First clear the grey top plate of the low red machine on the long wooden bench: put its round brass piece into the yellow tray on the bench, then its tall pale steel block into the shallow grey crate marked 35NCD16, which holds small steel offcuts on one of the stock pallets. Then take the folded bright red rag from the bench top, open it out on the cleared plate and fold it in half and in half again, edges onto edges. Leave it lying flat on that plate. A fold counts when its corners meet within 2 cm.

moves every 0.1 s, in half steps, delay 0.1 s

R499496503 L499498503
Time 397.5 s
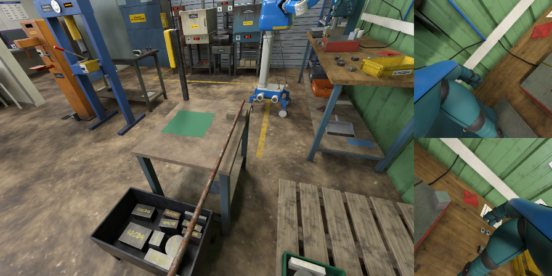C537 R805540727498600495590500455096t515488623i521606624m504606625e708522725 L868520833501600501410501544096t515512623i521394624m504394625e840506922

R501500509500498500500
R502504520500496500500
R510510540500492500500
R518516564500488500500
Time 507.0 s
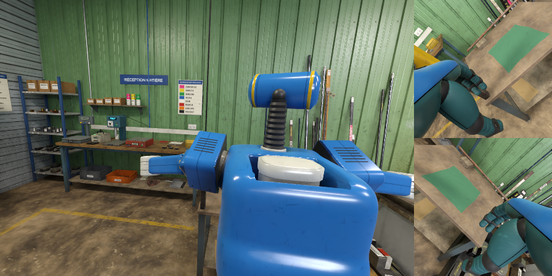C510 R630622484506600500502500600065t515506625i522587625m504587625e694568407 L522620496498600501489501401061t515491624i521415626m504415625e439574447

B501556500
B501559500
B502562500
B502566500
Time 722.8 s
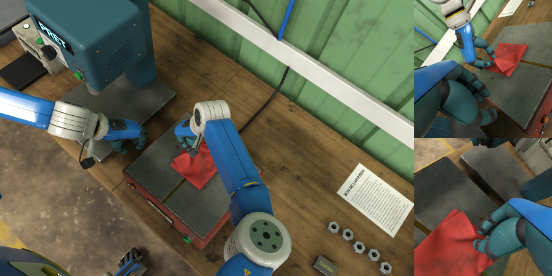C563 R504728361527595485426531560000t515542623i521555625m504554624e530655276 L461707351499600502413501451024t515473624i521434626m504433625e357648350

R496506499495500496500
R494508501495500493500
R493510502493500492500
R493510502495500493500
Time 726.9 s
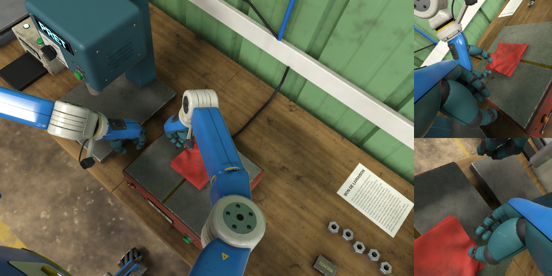C563 R497727366532594489417533545023t515528625i521566625m504566625e519653282 L461707351500600502413501451024t515473624i521434626m504433625e357648350

R501452498505506509500
R497454500505506509500
R498464499504506508500
R500476497503504505500
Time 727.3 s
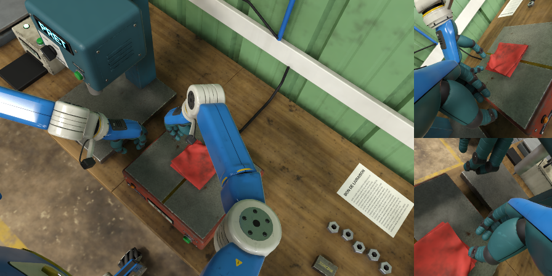C563 R497719367525596491417526549023t515528625i521566625m504566625e525651280 L461707351499600502413501451024t515473624i521434626m504433625e357648350

hold
hold
hold
R504498495
R508500493500504500500
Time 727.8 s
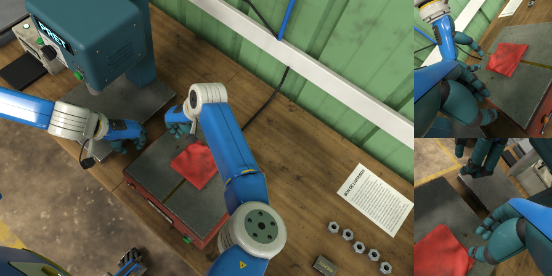C563 R497717367523597492417524550023t515528625i521566625m504566625e527650279 L461707351499600502413501451024t515473624i521434626m504433625e357648350

R515504491500508500500
R522508489500510500500
R526510487500510500500
R527510488500510500500
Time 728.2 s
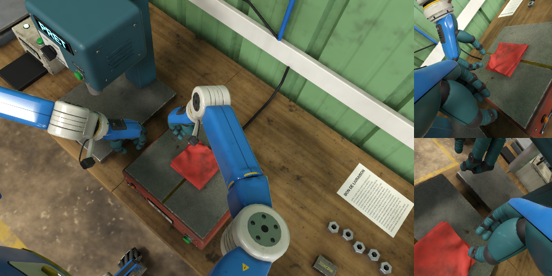C563 R499718366523597491419524554023t515528625i521566625m504566625e528651278 L461707351500600502413501451024t515473624i521434626m504433625e357648350

R527510488500510500500
R526508487502512501500
R526508487502512501500
R526510487500512500500
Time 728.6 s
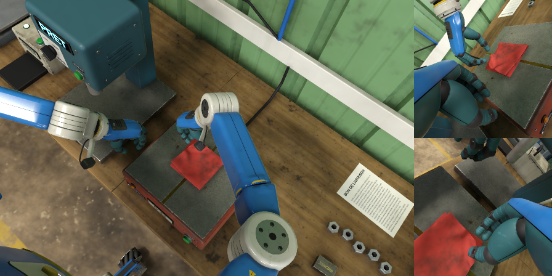C563 R505721364522597489424524560023t515528625i521566625m504566625e532653275 L461707351499600502413501451024t515473624i521434626m504433625e357648350

R526512487500510500500e511500493
R526510487500510500500
R526508490500510500500
R524510489500512500500
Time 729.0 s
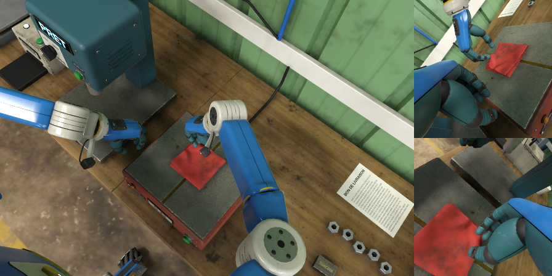C563 R511723362521597488428524565023t515528625i521566625m504566625e535653272 L461707351499600502413501451024t515473624i521434626m504433625e357648350

R523512490500510500500
R519514492500508500500
R511518496500506500500
R503520500
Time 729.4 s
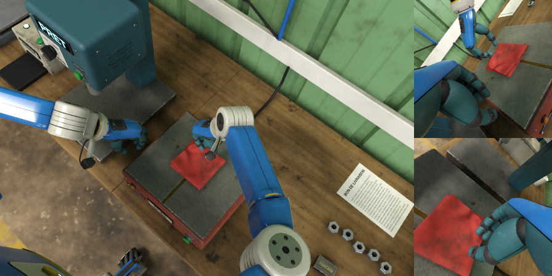C563 R516726360520597486433524570023t515528625i521566625m504566625e537654270 L461707351499600502413501451024t515473624i521434626m504433625e357648350

R495520506
R491518511
R491512511
R495506506
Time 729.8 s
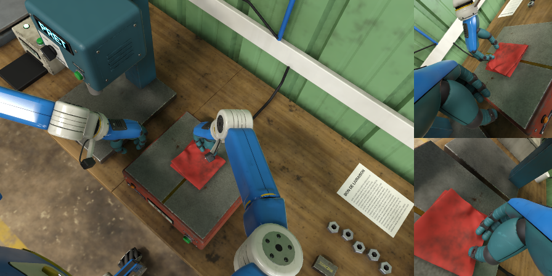C563 R515731362520597485434524571023t515528625i521566625m504566625e534657272 L461707351499600502413501451024t515473624i521434626m504433625e357648350

R499500502
hold
hold
hold
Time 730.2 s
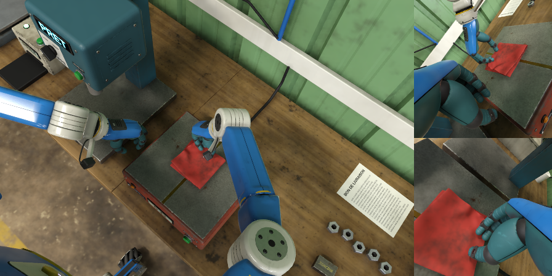C563 R515732363520597486434524571023t515528625i521566625m504566625e532657273 L461707351499600502413501451024t515473624i521434626m504433625e357648350

hold
R497496500
R496492502
R493484505
R495478506502502501500
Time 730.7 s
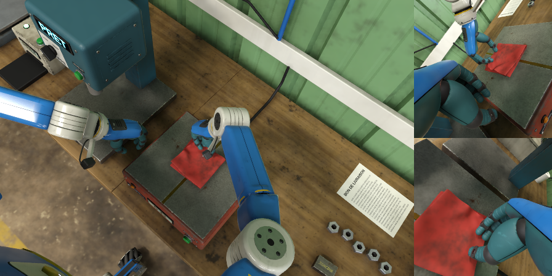C563 R514732364520597486434524571023t515528625i521566625m504566625e531657273 L461707351499600502413501451024t515473624i521434626m504433625e357648350

R498474506
R504474501503502502500
R511476496504504501500
R518480494
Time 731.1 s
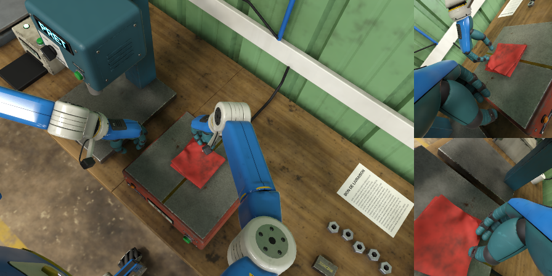C563 R514727366519597487435522572023t515528625i521566625m504566625e532655274 L461707351500600502413501451024t515473624i521434626m504433625e357648350

R522484492502504501500
R526484490502506501500
R524484489502506501500
R523484490503504502500
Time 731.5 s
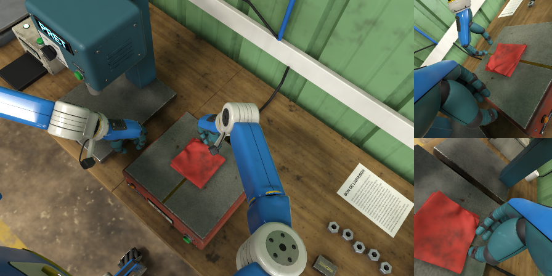C563 R519724364518598487437521575023t515528625i521566625m504566625e535654271 L461707351499600502413501451024t515473624i521434626m504433625e357648350

R523486490503504502500
R524486489502506501500
R524484489502506501500
R523484490502504501500
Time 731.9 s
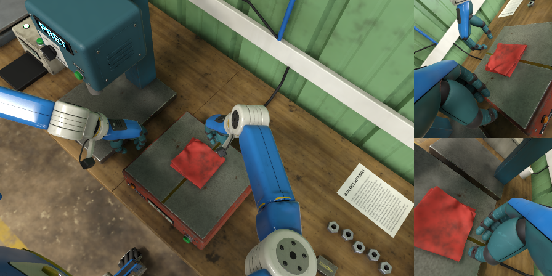C563 R524722363516598488440519577023t515528625i521566625m504566625e539654269 L461707351500600502413501451024t515473624i521434626m504433625e357648350

R526486490502504501500
R523486490502504501500e512490492
R517488491502504501500
R512488494
